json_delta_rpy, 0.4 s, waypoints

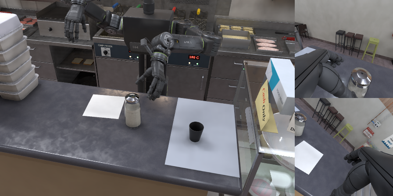R 554 -182 1472, 0 0 -100, 100 0 0, 81, tips 13 -10 103, 18 89 104, 3 89 105, -11 90 102, -24 88 86. L 715 120 1358, 45 -54 -71, -77 -64 1, 81, tips 12 10 103, 18 -89 104, 4 -89 106, -10 -90 103, -24 -88 86. Camera 1473 297 1900, -78 -17 -60, -21 98 1

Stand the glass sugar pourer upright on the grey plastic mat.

{"right": {"position": {"x": 0.0, "y": -0.2, "z": 0.0}, "rotation": {"roll": 0.1, "pitch": 0.0, "yaw": 0.0}}, "left": {"position": {"x": 4.8, "y": -3.5, "z": -0.9}, "rotation": {"roll": -0.1, "pitch": -0.4, "yaw": 0.2}, "thumb": {"thumb_x": 0.0, "thumb_y": 0.1, "thumb_z": 0.2}, "index": {"index_x": -0.1, "index_y": 0.0, "index_z": 0.1}, "middle": {"middle_x": 0.5, "middle_y": 0.0, "middle_z": 0.0}, "little": {"little_x": 0.1, "little_y": -0.3, "little_z": 0.1}}}
